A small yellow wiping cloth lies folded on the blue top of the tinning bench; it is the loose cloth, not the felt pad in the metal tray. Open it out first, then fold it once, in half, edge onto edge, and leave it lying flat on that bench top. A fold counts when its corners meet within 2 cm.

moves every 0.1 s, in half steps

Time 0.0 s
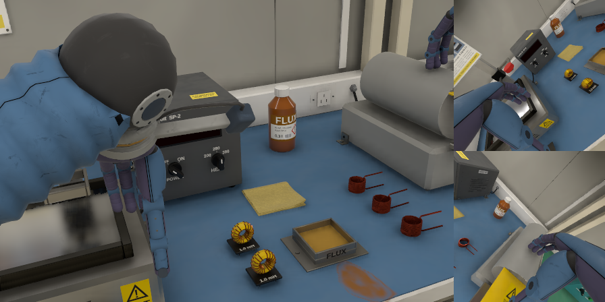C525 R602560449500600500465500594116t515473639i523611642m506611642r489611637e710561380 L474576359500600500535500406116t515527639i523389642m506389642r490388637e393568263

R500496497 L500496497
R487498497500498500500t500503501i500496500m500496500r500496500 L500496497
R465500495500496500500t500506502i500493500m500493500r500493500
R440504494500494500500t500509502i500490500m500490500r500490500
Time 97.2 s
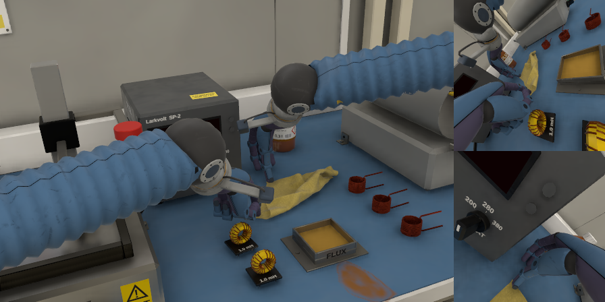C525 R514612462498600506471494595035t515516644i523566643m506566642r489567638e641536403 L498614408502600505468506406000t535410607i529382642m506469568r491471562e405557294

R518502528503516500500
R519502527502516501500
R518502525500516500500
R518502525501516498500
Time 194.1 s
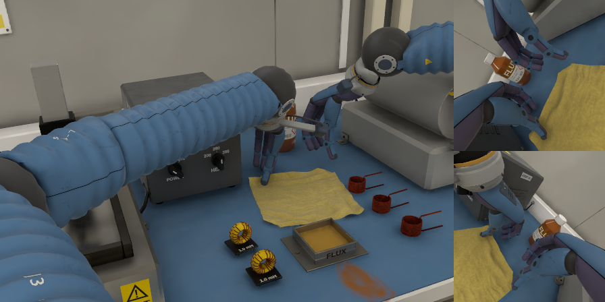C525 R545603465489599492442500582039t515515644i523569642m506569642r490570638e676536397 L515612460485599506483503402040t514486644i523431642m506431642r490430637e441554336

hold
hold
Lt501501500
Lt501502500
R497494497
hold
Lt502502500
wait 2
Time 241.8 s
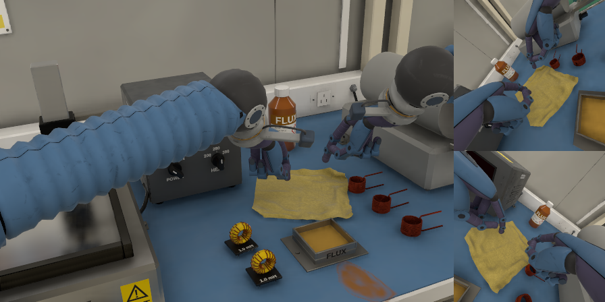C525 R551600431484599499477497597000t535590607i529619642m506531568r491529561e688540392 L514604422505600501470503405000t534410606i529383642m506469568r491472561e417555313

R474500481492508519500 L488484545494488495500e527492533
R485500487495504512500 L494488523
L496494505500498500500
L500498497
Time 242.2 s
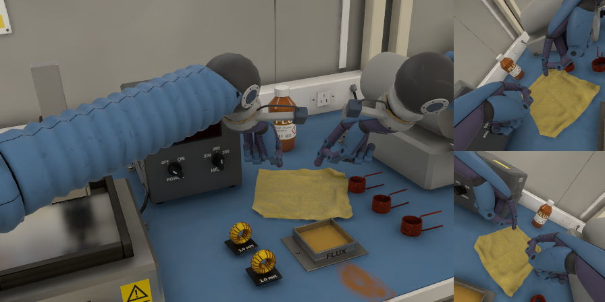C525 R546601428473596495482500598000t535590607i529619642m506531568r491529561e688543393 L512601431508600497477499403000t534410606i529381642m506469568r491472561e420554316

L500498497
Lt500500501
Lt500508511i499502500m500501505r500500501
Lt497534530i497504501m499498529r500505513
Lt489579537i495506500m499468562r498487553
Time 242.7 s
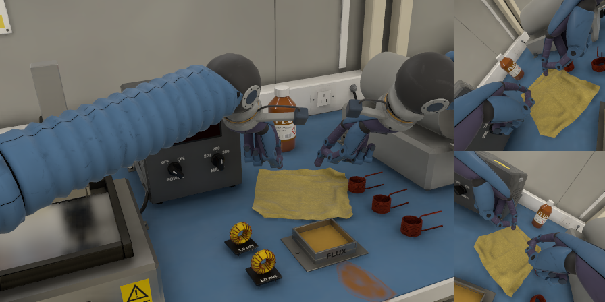C525 R546601428473596495482500598000t535590607i529619642m506531568r491529561e688543392 L513601431508600497477499403000t534421620i528384642m505471577r491473565e420554317

Lt483594523i495505500m500435565r498450572
Lt485571505i497503500m501426541r497422557
Lt491543493r500438523
Lt496521494m501478500r501470502
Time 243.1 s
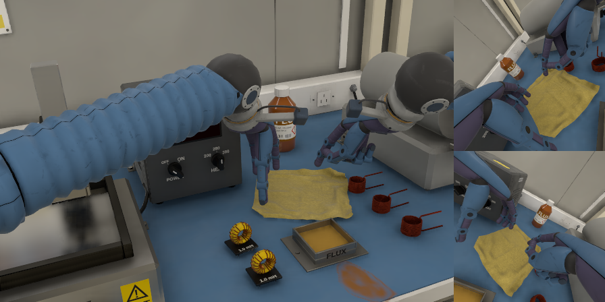C525 R546601428473596495482500598000t535590607i529619642m506531568r491529561e688543392 L512601431508600497477499403109t517516643i523389642m506397643r489405639e420554317

Lr501483498
hold
Rt500498503i500499500m500500501
Rt499480520i498498500m500498515r500498506 Lm500499500
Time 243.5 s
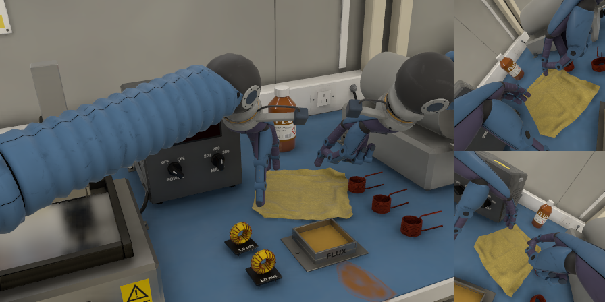C525 R546601428473596495482500598000t535589607i529618642m506531568r491529561e688543393 L512601431508600497477499403116t515527639i523389642m506390642r490388638e420554317

Rt493443537i496495500m499513549r499500532
Rt486411532i495494500m500547567r498534568
Rt483415514i496495500m500572554r498570567
Rt487443498r499579539
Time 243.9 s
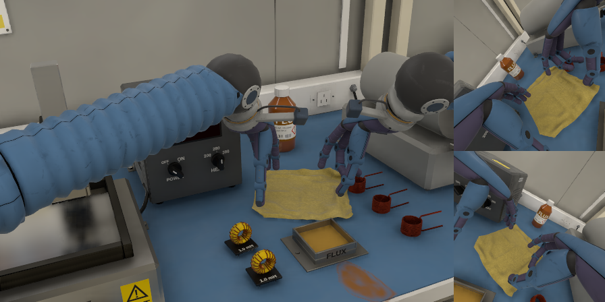C525 R546601428473596495482500598051t525519646i525612642m505558630r490541617e688543393 L512601431508600497477499403116t515527639i523389642m506389642r490388638e420554317

Rt493469493
Rt497485495m500517500r500521499
Rr500507499
hold
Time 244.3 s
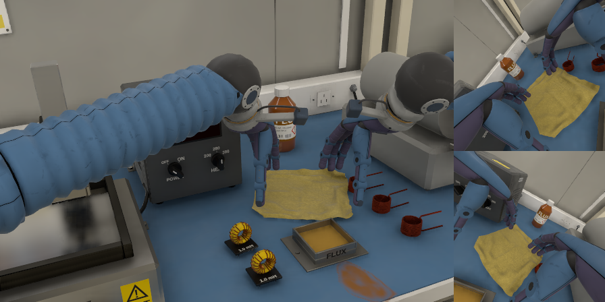C525 R546601428473596495482500598116t515474639i523611642m506609642r489610638e688543393 L512601431508600497477499403116t515527639i523389642m506389642r490388638e420554317

hold
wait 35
R498498496500502500500t500508503i500499500m500498500r500499500 L498498499t500498501i500502500m500502500r500502500
R498500496t500512503i500495500m500495500r500495500 L500500500t500495502i500506500m500505500r500505500
R498500496500502500500t500514502i500492500m500491500r500492500 L502502501t500492503i500509500m500508500r500509500
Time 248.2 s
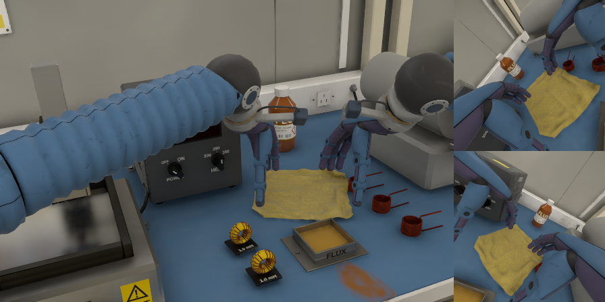C525 R546601427473596495483500598116t515477640i523610642m506610642r489611638e688543393 L512601431508600497477499403116t515526639i523390643m506390642r490389638e420554317

R498500496t500509503i500490500m500490500r500490500 L502502501t500490502i500510500m500510500r500510500
R499500494501502498500t500510500i500490500m500489500r500490500 L501500498499500502500t500490501i500510500m500511500r500511500
R499502494t500510500i500489500m500490500r500489500 L501500498t500492502i500510500m500511500r500510500
R499500494500502500500t500511499i500489500m500489500r500489500 L502500501t500490500i500510500m500511500r500511500
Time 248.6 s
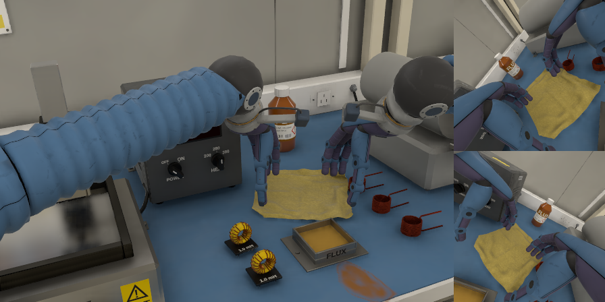C525 R546602427473596496484500599086t515494643i523595642m506595642r489596638e687543393 L513602431508600497477498403094t515513642i523405642m506405642r490404637e421554318

R499500494500502500500i500489500m500489500r500489500 L502502501t500491500i500511500m500511500r500510500
R500500497i500490500m500489500r500490500 L502500501498500499500t500494499i500511500m500511500r500511500
R498500496501502498500i500490500m500490500r500490500 L500500500t499496500i500511500m500510500r500511500
R498500496i500490500m500490500r500489500 L500500500t500493499i500510500m500510500r500511500
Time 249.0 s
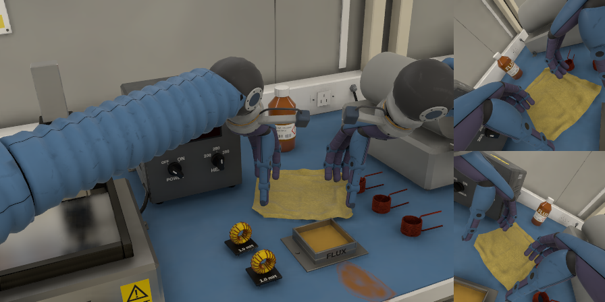C525 R546603427473596497485500599070t515497644i523582642m506581642r489582638e687544393 L513603432508600496477498403073t515507644i523419643m506419642r490418637e422555318

R499500494500502500500t500505499i500489500m500489500r500489500 L500502500t500492499i500511500m500511500r500511500
R499502494500502500500t500505501i500489500m500489500r500489500 L500500500t500493501i500511500m500511500r500510500
Rt500507501i500494500m500495500r500495500 L500500500499498502500t500493501i500506500m500505500r500505500
R498500496500502500500t500509501i500496500m500496500r500496500 L500500500t500491501i500504500m500504500r499504500
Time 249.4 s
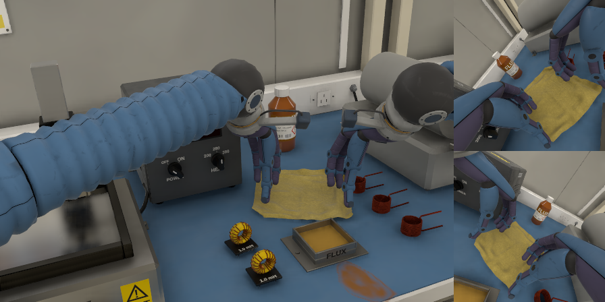C525 R546604426473596497487500599052t515502643i523569642m506569642r489570638e687544393 L514604432508600496478497403052t515498643i523431643m506431642r490430638e422555319

R500502497t500511501 L500502500500500500500t500489501
R500504497t500501500i500497499 L501504498t500501500m500501500
R500504500t500508501i499494498m500497499 L500504497t500495501i499504499m500502499
R500504500t500501500i499500500m501500500 L500504497t500499500i500500499m500500499
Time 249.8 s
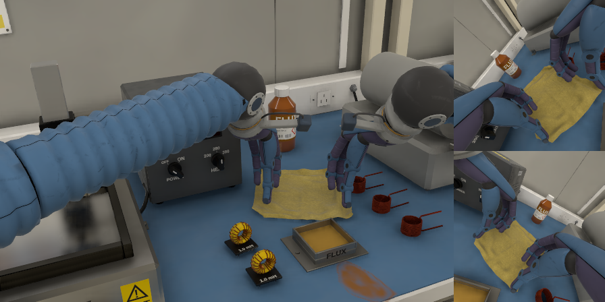C525 R546605426473596497487500599039t515511644i523565641m506567642r489568638e687545393 L514606433508600495478497403042t515491644i523434642m506433642r489432637e423556319

R498504499t500504500i500502501 L498504499t500496500i500499500m499500500
R498504499t500504500i500500501m500499500 L500506497t500497500m500499501
R498506499t500512501i500494498m500497499 L500506497t500499500i500501500
R500506500t500501500i500501500m500501500e496500502 L500506497t500490501i499506499m500503499
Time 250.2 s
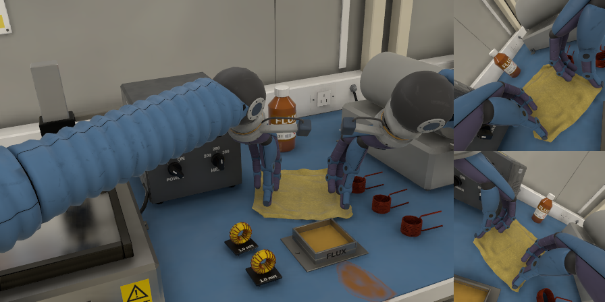C525 R546607426473596497487500599030t515519645i523563642m506565642r489568638e686546393 L514608433508600495478497402038t515486645i523433642m506433642r489432637e423557319

R498504499m500502500 L500504497t500500499i500499500m500501500
R500504497 L500504497t500499500i500499500
R500506497 L500506497i500496500m500498500
R500504500t500499500 L498506499i500499500m500499500
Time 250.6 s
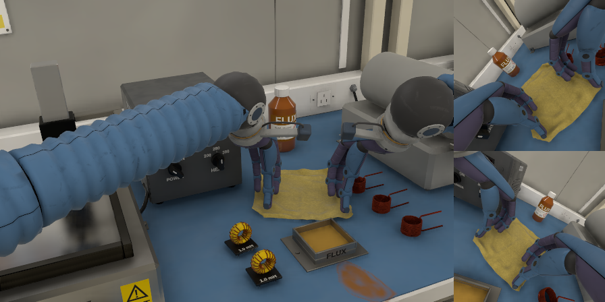C525 R546609426473596497487500599035t515517645i523567642m506567642r489568638e686546393 L514610433508600495478497402035t515484645i523434642m506434642r489432637e423558319

R498504499 L498504499
R498504499 L500504497
R498504499 L500504497
R500508500 L500506497
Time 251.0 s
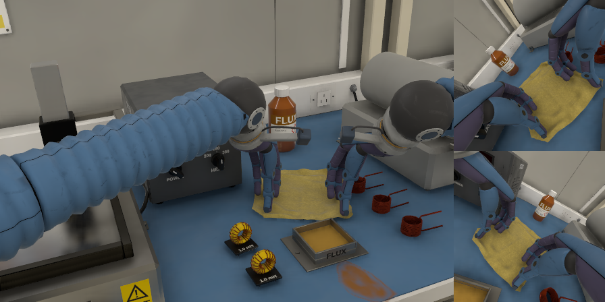C525 R546611427473596497487500599036t515516645i523567642m506567642r489568638e686547394 L514611433508600495478497403036t515484645i523433642m506433642r489432637e423559319

R500510503 L498508499
R500508503 L498506499
R500506500r500501500 L500508497
hold
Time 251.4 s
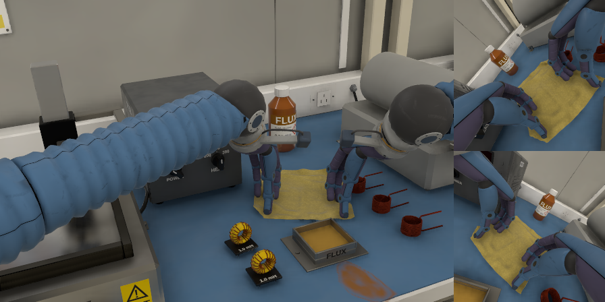C525 R546612427473596497487499599036t515516645i523567642m506567641r490566637e686547394 L514612433508600495478497402036t515484645i523433642m506433642r489432637e423560319

Rt499500500 Lt499500499
Rm500501501r500502501
hold
Rt499502500i500498500m500500501r500500501 Lt500498500i500501500m500501501r500502500
R498504496t499505500i500495500m500496501r500496501 L498506496t500495500i500504500m500504500r500505500
Li500504500
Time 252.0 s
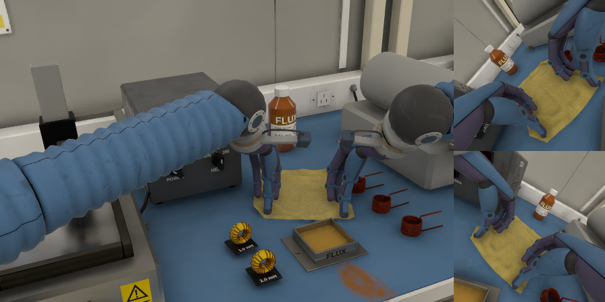C525 R546612428473596497487499599035t515516644i523566642m506566642r490566637e686548394 L514612433508600495478497402034t515483644i523434642m506435642r489434637e423560319

R497506495502500501500t500505500i500495500m500496500r500495500 L499506494500500500500t500495500i500504500m500504500r500505500
R497506495t500505500i500495500m500495500r500495500 Lt500495500i500504500m500504500r500505500
R498504493500500500500t500505500i500495500r500495500 Lt500495500i500504500m500504500r500505500
R497504495t500505500i500495500m500496501r500496500 L499506494500500500500t500495500i500504500m500504500r500505500
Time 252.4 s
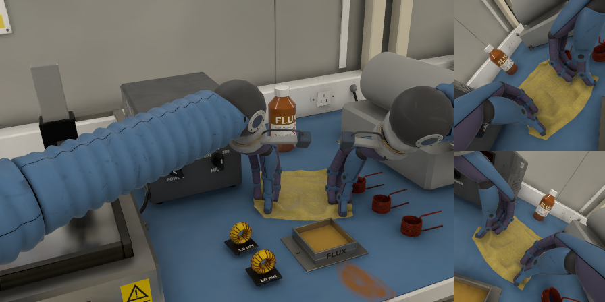C525 R545612427473596498487498599022t515522644i523558642m506559642r490559637e686548394 L514612432508600494478496403024t515479644i523440642m506441642r489441638e423560319

R497504495t500505500i500495500m500496501r500496500 Lt500495500i500504500m500504500r500505500
R497504495t499505500i500495500m500496501r500496500 Lt500495500i500504501m500504501r500505500
R495504493503500500500t499505500i500495500m500496501r500496500 L501506496500500500500t500495500i500504501m500504501r500505500
R496504492t499505500i500495500m500496501r500496500 L499506494t500495500i500505500m500504500r500505500
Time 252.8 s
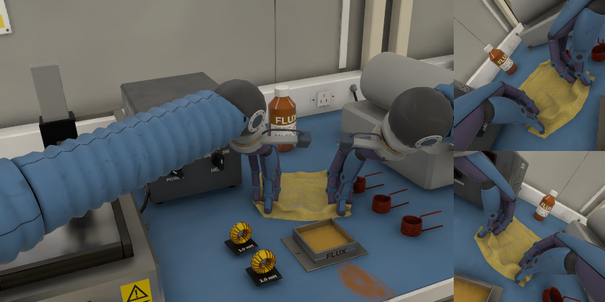C525 R545612427473596499487498599011t515527644i523552642m506554642r490554637e685548394 L514612432507600494478495403016t515476644i523445643m506446642r489448638e423559319

R496504492503500500500t500505500i500495500m500496501r500496500 L499506494t500495500i500506499m500505500r500505500
R498504493504500501500t500505500i500495500m500495501r500496500 L499506494t500495500i500506499m500505500r500506500
R496504492507500501500i500494499m500495500r500496500 L499506494t500495500i500505500m500505500r500506500
R496504492507500501500t500504499i500494499m500495500r500496500 Lt501495500i500505500m500505500r500506500
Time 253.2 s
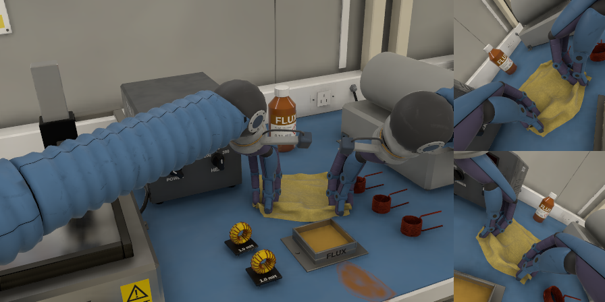C525 R545612426473596503487494599001t515531644i523546643m506548642r490549637e685548394 L514612431507600494478495403006t514474644i523452642m506452642r489455638e423560319

R497504495504500501500t500504499m500495500r500496500 Lt501495500i500505500m500505500
Rt500505499m500496500r500496500 Lt501495500i500505500m500505500
Rt500501500i499497499m500495500r500496500 Lt500495500i500504500
Rt500506500i498496498m499499500r500496500 Li499502499m500501499
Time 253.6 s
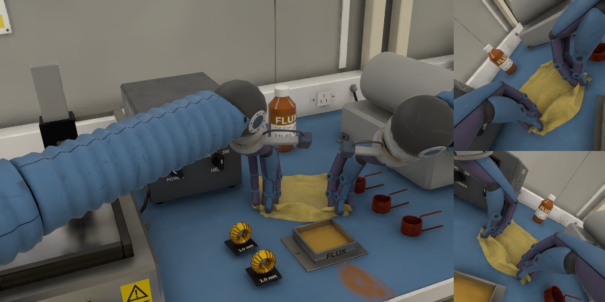C525 R544612426472596505487492599000t515532644i524544643m507545642r490545637e685549394 L514612431507600494478495403000t515472644i523457643m506457642r489458638e423560319

Rt501516499i497491496m499497498 Lt501484499i498507496m500503498
Rt502526497i496487494m499495497 Lt502475498i496511494m500506497
Rt502528496i496486493m500494497 Lt502472497i496512493m500507496
hold
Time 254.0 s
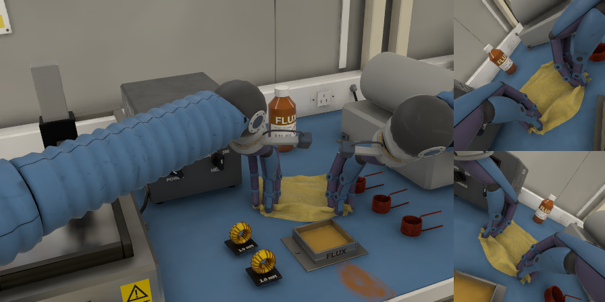C525 R544612425472596504487492599000t514533644i525543643m506546642r490541637e685549394 L514612431507600494478495403000t514470644i523457642m506457642r489458638e423560319

hold
Rm499493497
hold
L498506496
R497488503492498501500 L495490496503500500500e497494497
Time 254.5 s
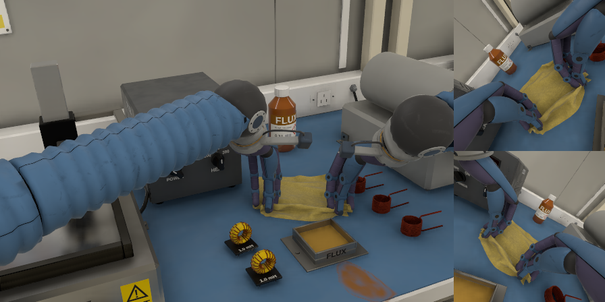C525 R544612425472596504487492599000t514534644i526542642m505546642r490541637e685549394 L514612431507600494478495403000t514470644i523457642m507457642r489458638e422560318

R494466510482492500500 L493466496504502498500
R493444512477492499500t503524497i494489494 L491444495505502497500
R495434509477496499500 L492436494507500498500
R496436505478502498500t503519498i495491496m500494498e487466503 L497436495504498501500
